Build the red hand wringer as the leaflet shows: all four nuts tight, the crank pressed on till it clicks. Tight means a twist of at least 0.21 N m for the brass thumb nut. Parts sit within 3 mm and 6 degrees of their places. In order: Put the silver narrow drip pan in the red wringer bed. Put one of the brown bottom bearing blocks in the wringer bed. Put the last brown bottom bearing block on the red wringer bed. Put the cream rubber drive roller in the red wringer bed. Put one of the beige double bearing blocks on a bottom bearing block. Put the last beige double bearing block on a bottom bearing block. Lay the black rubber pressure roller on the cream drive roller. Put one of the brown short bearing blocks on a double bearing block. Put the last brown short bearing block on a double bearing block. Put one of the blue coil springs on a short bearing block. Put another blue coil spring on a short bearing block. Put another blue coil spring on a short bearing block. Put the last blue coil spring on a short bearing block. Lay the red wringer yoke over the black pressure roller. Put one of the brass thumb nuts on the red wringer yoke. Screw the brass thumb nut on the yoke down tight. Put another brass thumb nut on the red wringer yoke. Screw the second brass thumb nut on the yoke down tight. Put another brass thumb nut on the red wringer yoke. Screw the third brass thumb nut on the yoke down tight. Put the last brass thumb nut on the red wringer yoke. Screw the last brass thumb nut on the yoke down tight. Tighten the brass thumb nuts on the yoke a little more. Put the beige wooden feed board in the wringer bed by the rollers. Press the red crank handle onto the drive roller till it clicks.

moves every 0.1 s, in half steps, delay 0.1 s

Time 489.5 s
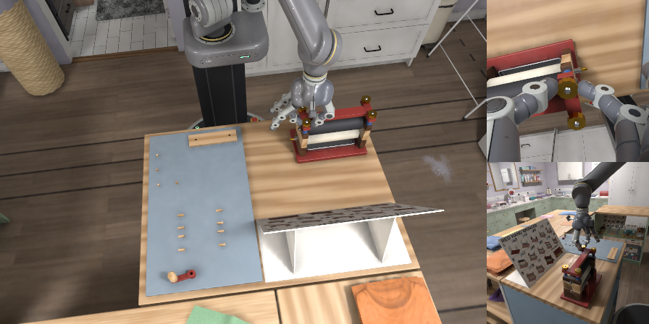C557 R537715424500600500401500514024t500475675i530598675m500522678r470606672e488592489

Rt500496500m500502500
hold
R501500502t500499500
Ri500510494m500503500r500507495
Rt500499500i500516490m500503500r500512492
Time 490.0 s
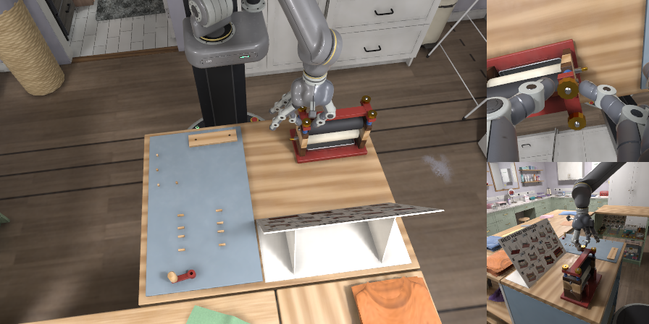C557 R537716424500600500401500514030t500471675i530598675m500524678r470605672e488592489

R497500499i500516490m500503500r500510493
Ri500514491r500513490
Ri500510493r500508493
R503500501500496500500i500508493r500506495
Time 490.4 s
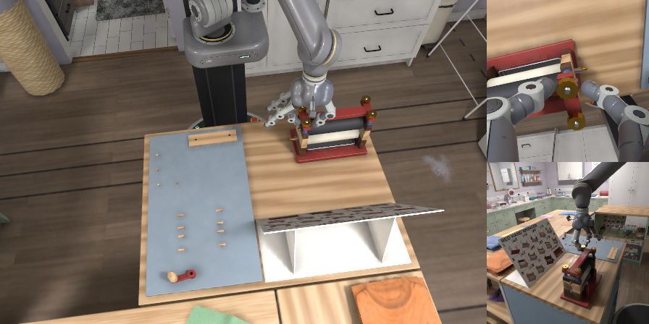C557 R537716424500600500401500514033t500471675i530616664m500527678r470617664e488592489

R503500501500476500500r500505496
R500500500500454500500
R500500500500444500500i500502498r500504496
R500500500500446500500
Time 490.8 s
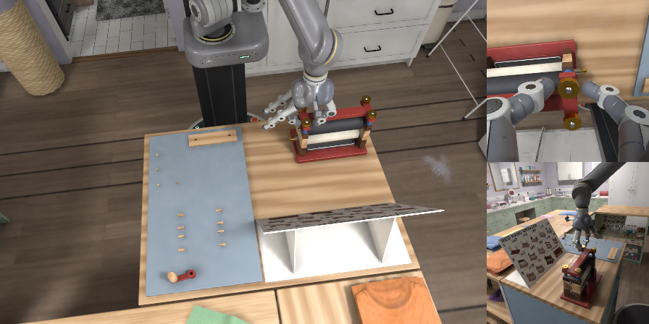C557 R537716424500600500400500496034t500471675i530623658m500528678r470622660e488592489

R500500500500466500500r500503497
Rr500505496
hold
Rr500503497
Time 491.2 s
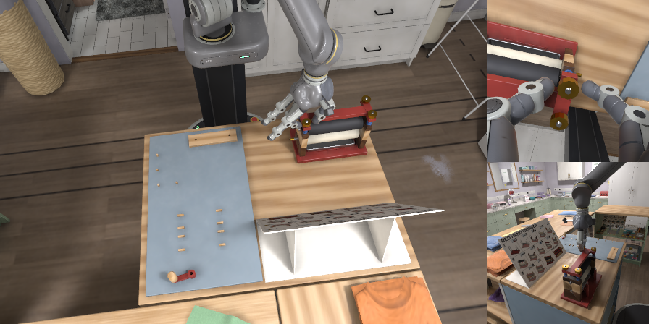C557 R537716424500600500405500469034t500471675i530624657m500528678r470622659e487592488

Rt500503500m500497500
Rt500506501m500494501
Rt500505499i500499502m500491498r500497502
Rt500501500i500501500m500498500r500500501
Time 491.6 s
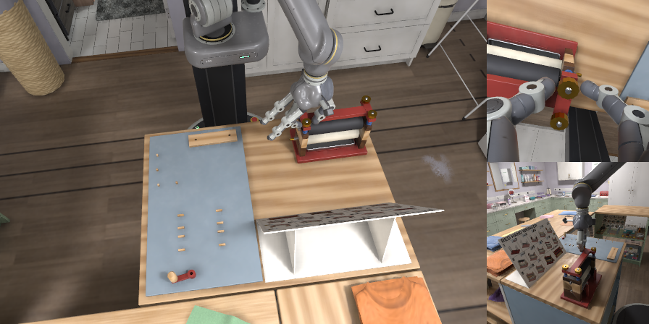C557 R537716424500600500405500470029t500473675i530624657m500525678r470625657e487592488

Rt500501500m500498499
Rt500510497i500497503m500485495r500498502
Rt500519493i500493506m500471488r500494505
Rt500523490i500490508m500464482r500492506
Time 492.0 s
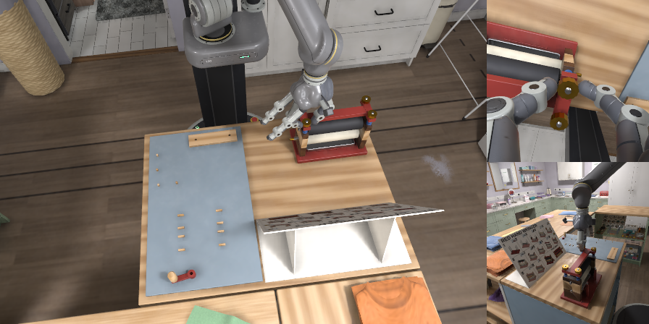C557 R537716424500600500405500470024t500475675i530625657m500523678r470624658e487592488

R500498500i500491507r500492506
Rt500523491i500492506m500465483r500492506
R498498501499502498500i500492505r500492505
R499498503499516498500i500492505r500492505
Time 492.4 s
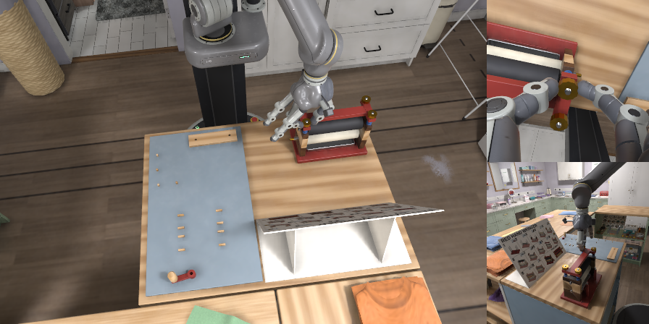C557 R537716424500600500405500470021t500477675i530614666m500521677r470614665e487592488

R499498503500530500500t500522491i500492505r500492505
R497498503500536500500i500492505r500492505
R497498503500538500500i500492504r500492504e494500502
R498498505502536499500r500492504
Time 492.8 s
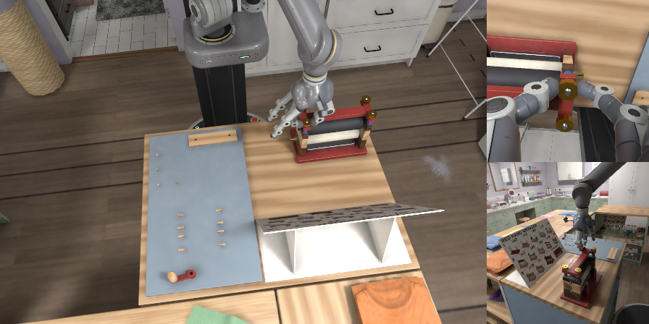C557 R537716423501600499401501488020t500477675i530604672m500521677r470604671e487592489

R498498505502530499500i500496502r500493504
R500498504500522500500i500496502
R499498503500516500500t500520492i500496502m500469486r500497502
R498498501500510500500t500522490i500497501m500466483
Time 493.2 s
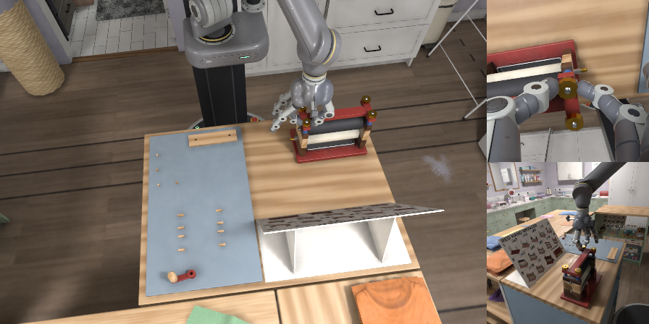C557 R537716424501600500400501510020t500477675i530597675m500520677r470596676e487592489

Rr500499500
hold
R497498499500502500500
hold
hold
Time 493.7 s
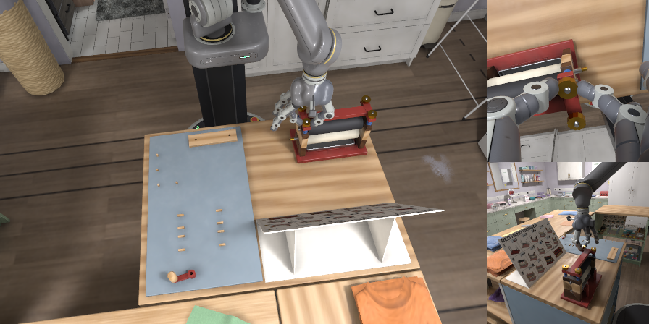C557 R537716424500600500401500514020t500477675i530594676m500520677r470594676e487592489

Rt500512496m500482493
Rt500501500m500499500
Rt500499500m500501500
R498498501t500498500m500502500
Rt500497500m500503500
Rm500503500
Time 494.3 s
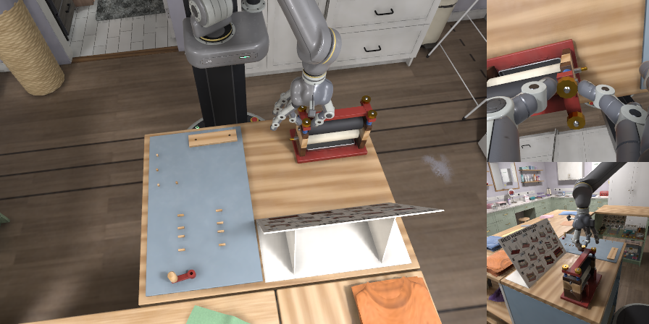C557 R537715424500600499401500514025t500474676i530594676m500522677r470594676e487592489

Rt500498499
hold
Ri500509496m500502500r500509496
Rt500499500i500519490m500502500r500519490
Rt500499501i500520489r500520489
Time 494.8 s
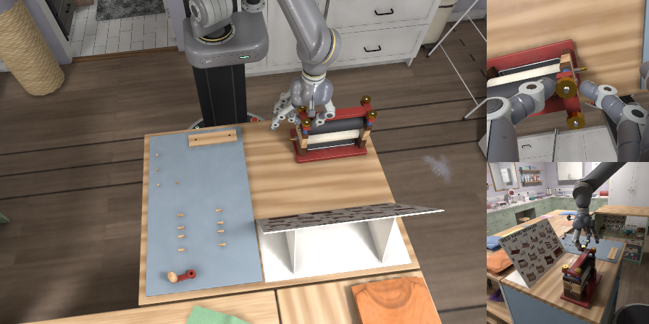C557 R537715424500600499401501515030t500472675i530596676m500525678r470596676e487592489

Rt500499501i500515490m500502500r500516489
Rt500499501i500510492r500511491
Ri500509493r500508493
Ri500507494r500510491
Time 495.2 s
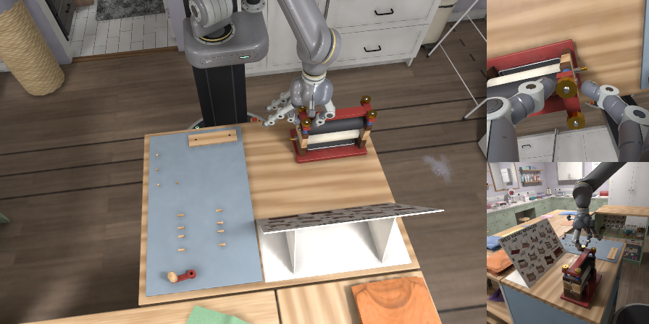C557 R537715424500600499401501515034t500470676i530617663m500528678r470616665e487592489

R500490500
R501474502r500505496
R500470504500496500500i500501499r500505496
R498480510500490500500
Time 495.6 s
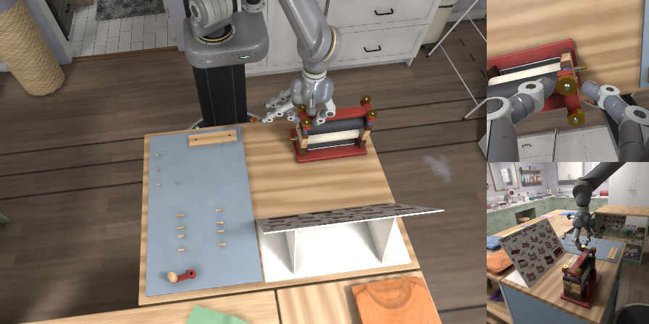C557 R537713424501600499401501515035t500470676i530624658m500528678r470621660e486591491

R496490517500480500500
R495496528500468500500
R493500538500460500500
R493502544500452500500
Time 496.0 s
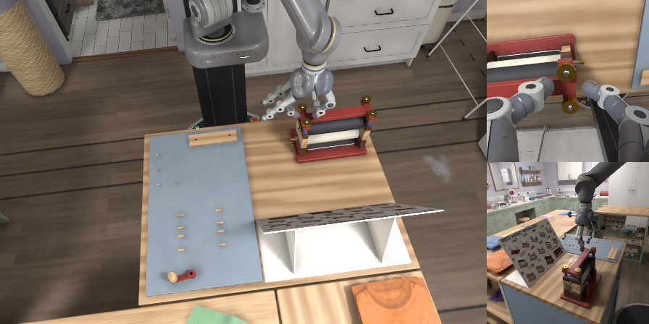C557 R536710428501600499400501499035t500470676i530624657m500528678r470624658e484590494

R492502543500454500500
R495502535501462502500
R497506523503474501500
R498514512502488499500
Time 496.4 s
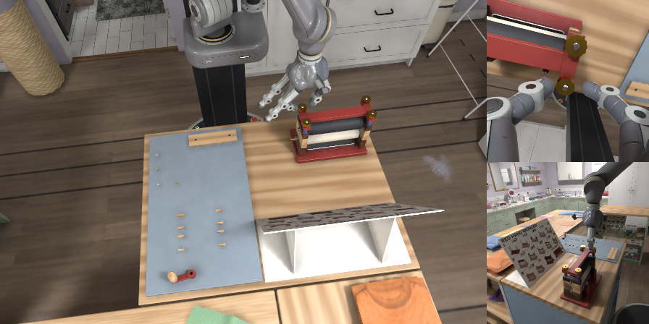C557 R535710437501600499406500466035t500470676i530624657m500528678r470623658e480588499

R499522503500496500500
R498524501
R500518500
R500508500
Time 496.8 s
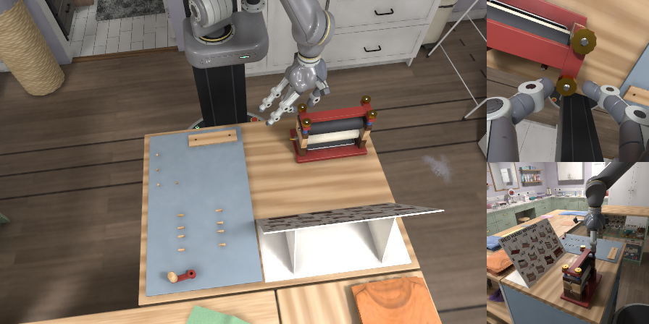C557 R535715438501600500408500460035t500470676i530624657m500528678r470623658e481588498

hold
hold
Rt500505500m500492501r500501499
Rm500490501
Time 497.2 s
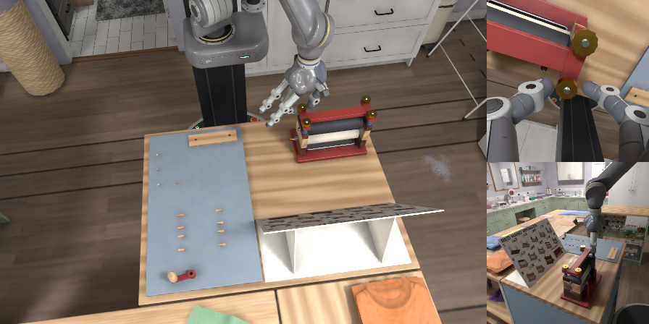C557 R535716438501600500408500460034t500470676i530624657m500528678r470623658e482588498

Rt500505500m500495500
Rt500501499m500498499
Rt500510496i500497503m500486494r500500499
Rt500518493i500493506m500472488r500497503
Rt500525490i500493506m500464482r500493505
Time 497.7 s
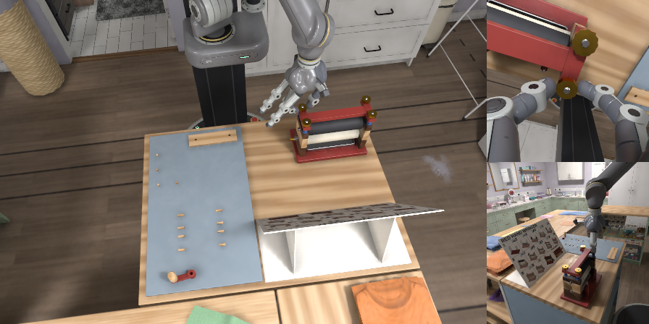C557 R535716438501600500408500460024t500474676i530624657m500521678r470622660e482588498

Ri500492506r500493506
Ri500492506r500492506
Ri500492506r500492505
R499498503500508500500i500492505r500493505
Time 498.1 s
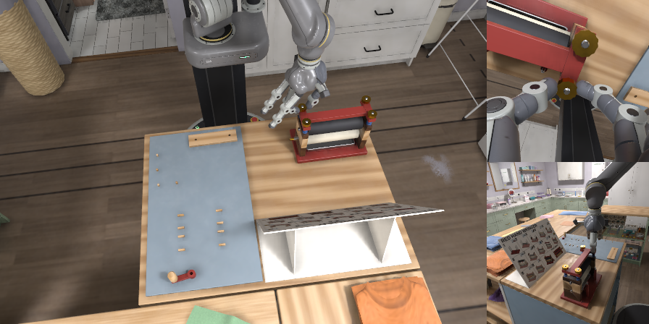C557 R535716438501600500408500460021t500475675i530615665m500519677r470613666e482588498

R499498503500522500500i500492505r500494504
R500498504502532499500i500493504r500494504
R500498504502536499500i500493504r500498501
R502500504500536500500
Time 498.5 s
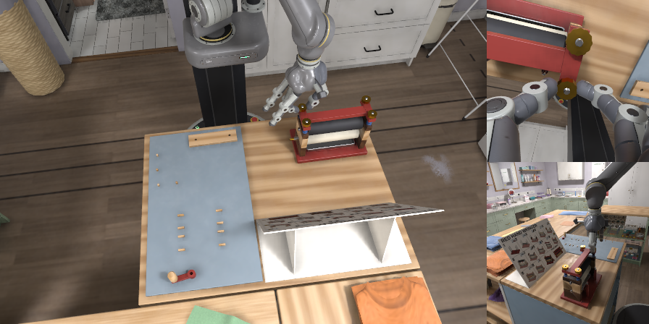C557 R535716438501600500404501474021t500476675i530605672m500520677r470605672e482588498

R502500506500534500500i500495502r500499500
R502498506500528500500
R501498502500520500500i500497501r500497502
R501498502502512499500i500496502m500465482r500496502
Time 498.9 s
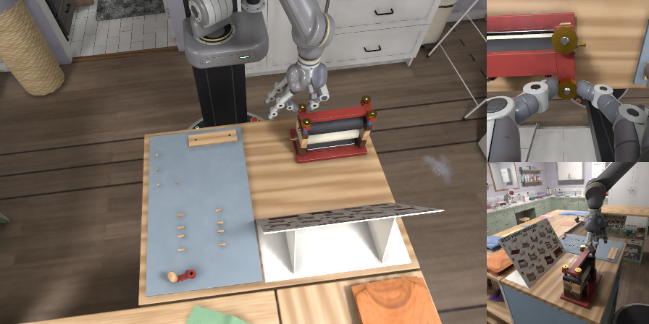C557 R535716439500600499400500498020t500476675i530598675m500520677r470603673e482588498

hold
R501498502500504500500
Ri500499500r500498501
hold
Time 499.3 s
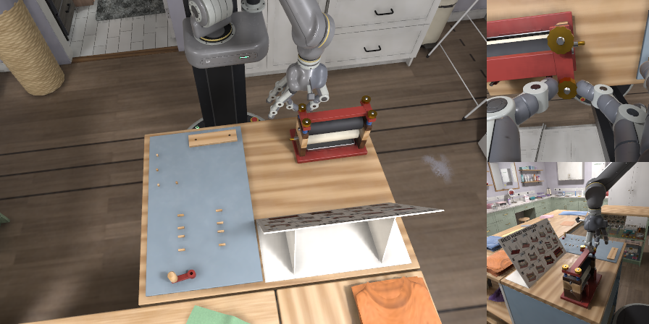C557 R535716439500600500400500503020t500476675i530595676m500520677r470599675e482588498

hold
Rt500512496m500481493
Rt500501500m500499500r500501499
Rt500498500m500501500
Rt500497500m500502500
Rt500496499m500502499r500501500
Rt500495500i500509496m500505500r500508496
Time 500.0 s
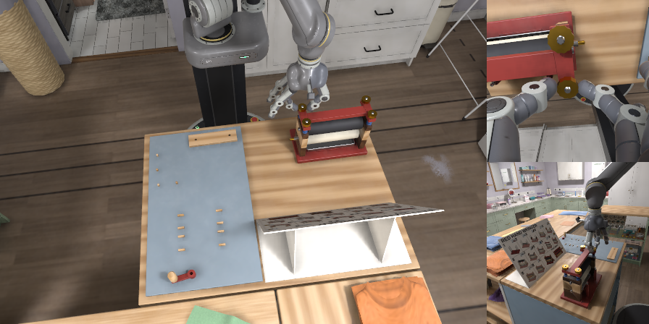C557 R535716439500600500400500503025t500474676i530594676m500523678r470598675e482588498

Rt500497500i500519490m500506500r500516491
Ri500520489m500504500r500519487
Ri500517488r500515488
Ri500512491r500509492
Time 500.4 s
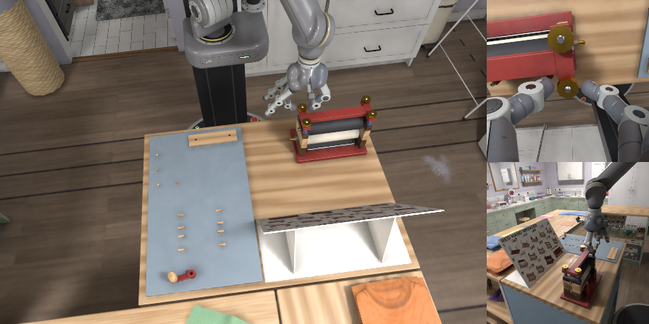C557 R535716439500600500400500504034t500471675i530611668m500528678r470614666e482588498

Ri500505496r500509492
Ri500509492
Ri500505496r500509492
R500492500i500503497r500505496
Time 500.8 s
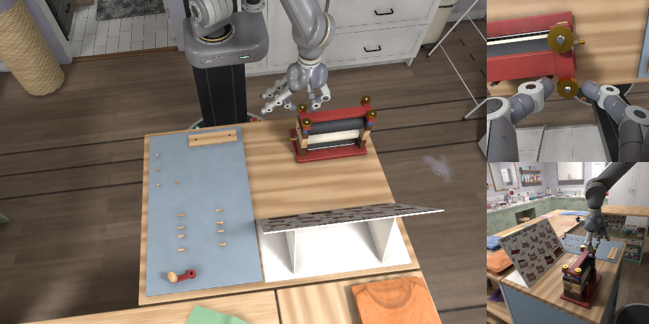C557 R535716439500600500400500504034t500471675i530621660m500528678r470619662e482588498

R500480500r500505496
R500470500r500502498
R500466500i500501499
R500474500r500502498
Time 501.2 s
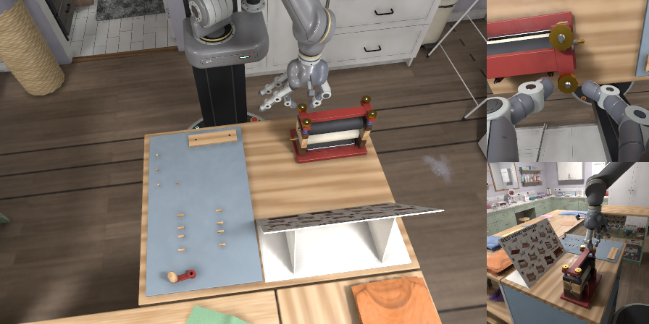C557 R535712439501600500400501504034t500471675i530624658m500528678r470624658e481588500

R500488500500500500500
hold
hold
R497500499 B499500501
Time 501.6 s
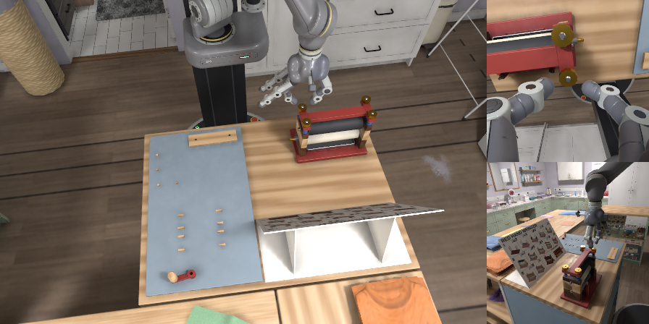C557 R535708439501600500400501504034t500471675i530624657m500528678r470623659e480587502

B490500500
B477500500
B467500501
B469500502
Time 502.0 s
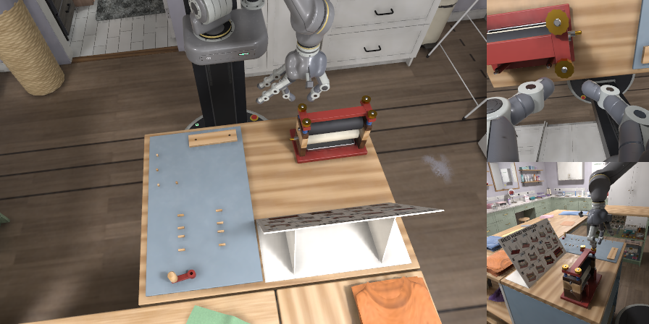C557 R534708445501600500400501504034t500471675i530624657m500528678r470623659e479587506

B481500502
hold
hold
hold
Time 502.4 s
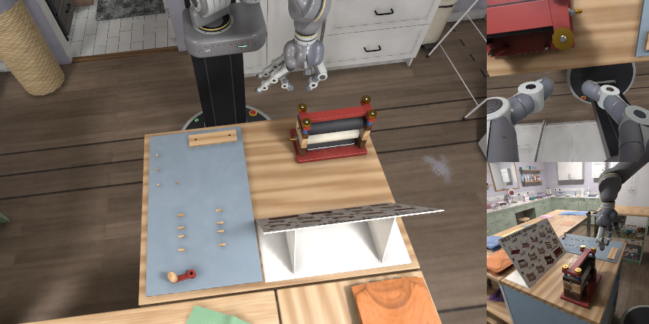C557 R533708452501600499400501504034t500471675i530624657m500528678r470623659e478587515

hold
hold
hold
Rt500498501m500501501 B500500500
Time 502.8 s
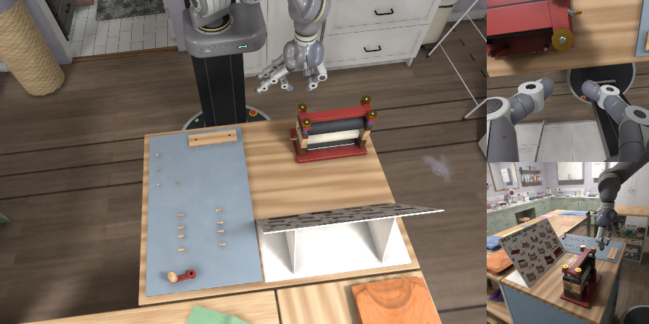C557 R533708452501600500400501504034t500471675i530624657m500528678r470623659e478587515

Rt500483504i500499500m500516503r500502498
Rt500453502i500497501m500537502r500500499
Rt500431492i500496502m500566493r500498500
Rt500431481i500496502m500570482r500502497
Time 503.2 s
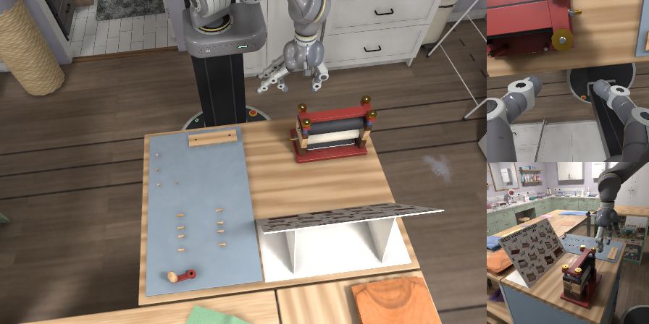C557 R533708452501600500400501504086t500444680i530622658m500553681r470620661e478587515

Rt500450479m500551481r500503497
Rt500472484m500528485r500504496
Rt500486490
Rt500493494
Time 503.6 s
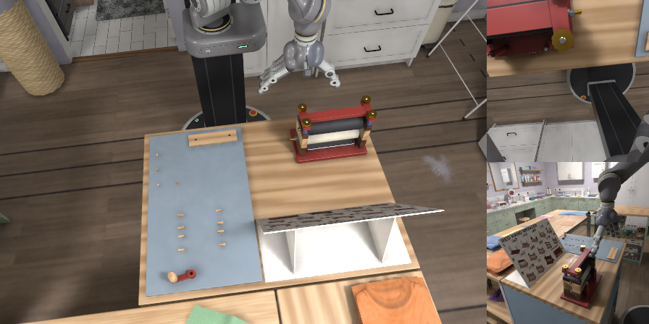C557 R533708452501600500400501504152t500386661i530618660m500616662r470617664e478587515

Rr500504495
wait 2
Rr500505495
Rr500505495
Rr500505494
Rr500505495
Rr500506494
Rt500503503i500497502m500497501r500484508
R489492500t500512510i500488508m500488507
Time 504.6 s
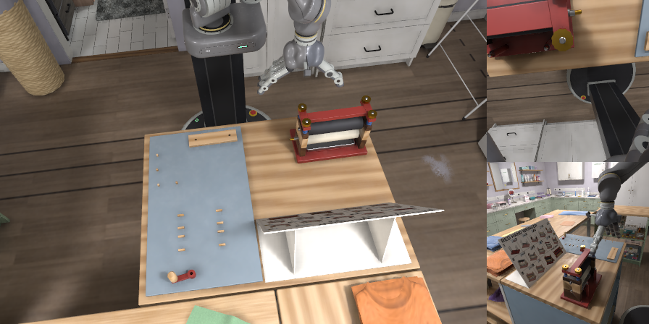C557 R533708452501600500400501504152t500380656i530618660m500618660r470616665e478587515

R475484498t500513511i500487509m500488508
R446494497t500513511i500489507m500489508
R418514496502500499500t500507505i500492505m500493505
R399536494t500507505i500493505m500493505
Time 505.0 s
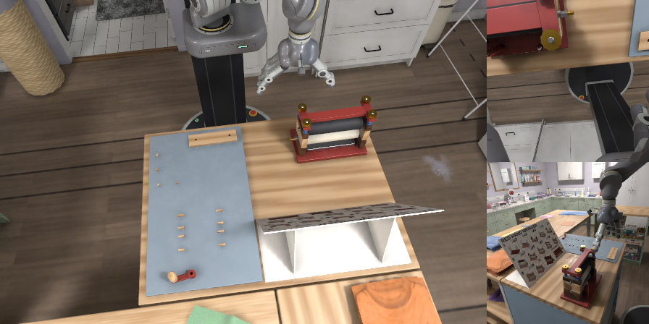C557 R527707452501600500400501504152t500391666i530606668m500607668r470600673e475586518

R389550491503500501500t500506503i500497502m500496502r500498501
R389558491504500500500t500502502m500497502r500500501
R391560490t500502501i500498501r500501500
R391560490503500501500r500501500
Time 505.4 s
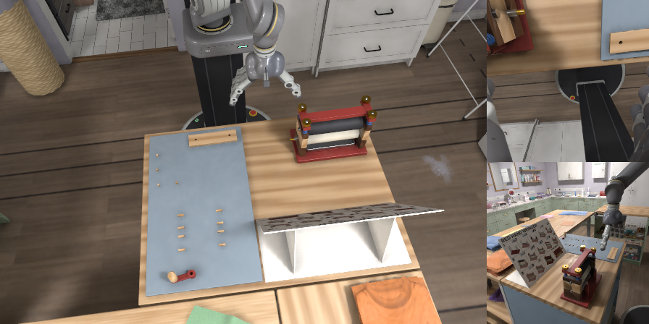C557 R504717451502600502400502503152t500398670i530601672m500600672r470599673e470586519

R391558490i500499501
R391562490501500502500
R392564492501500502500
R402560495501500502500
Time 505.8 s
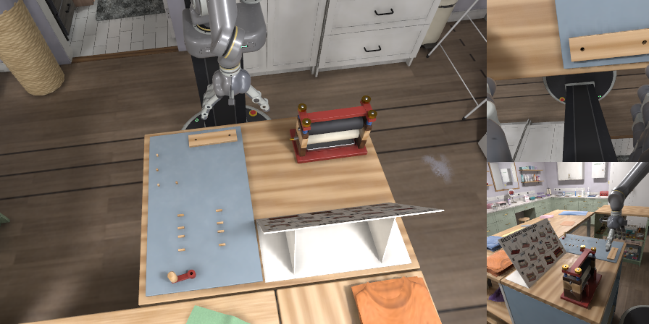C557 R479731449502600504400502503152t500399671i530600673m500600673r470600673e469587511

R420554496
R445548498501500502500
R471540497
R488524498
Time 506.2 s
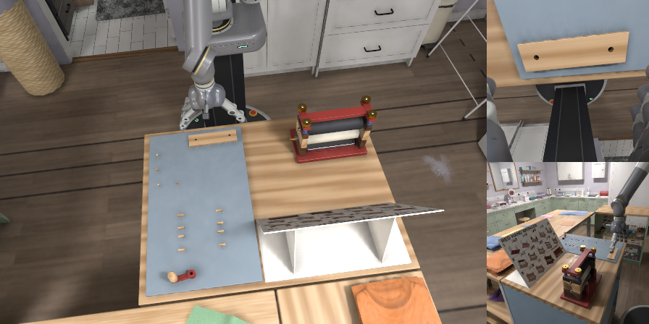C557 R461743449502600505400502503152t500399671i530600673m500600673r470600673e467591498

R497508499
R500500500
hold
hold
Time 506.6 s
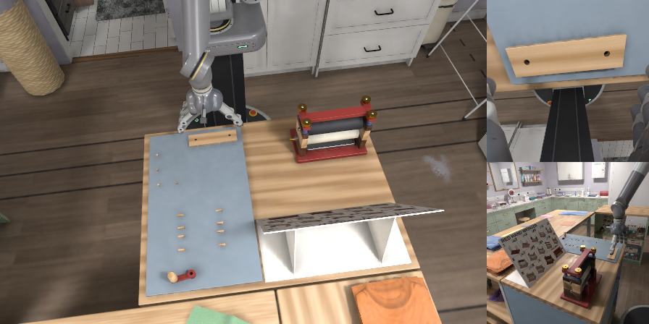C557 R460746449501600505400501503152t500399671i530600673m500600673r470600673e466592495

R500514500
R502530499500498500500
R502540499
R502540499
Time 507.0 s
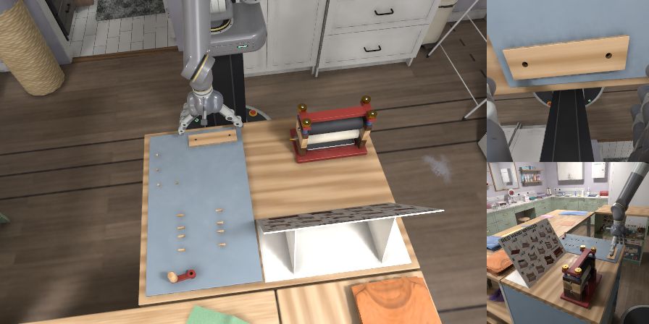C557 R460750449501600505400501502152t500399671i530600673m500600673r470600673e467594491

R503530501
R502516499
R500508500
R500506500
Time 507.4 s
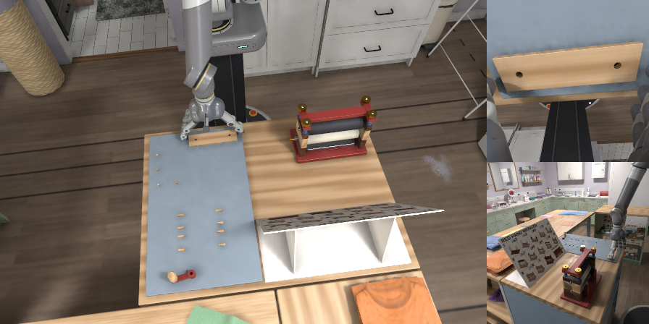C557 R460756448501600505400501502152t500399671i530600673m500600673r470600673e467598485

R500504500
hold
hold
R512500502
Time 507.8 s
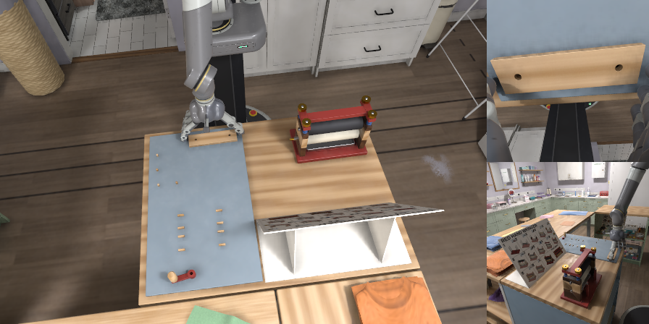C557 R460757448501600505400501502152t500399671i530600673m500600673r470600673e467598484

R521500504
R526500504
R526500504
R526500504i500499500
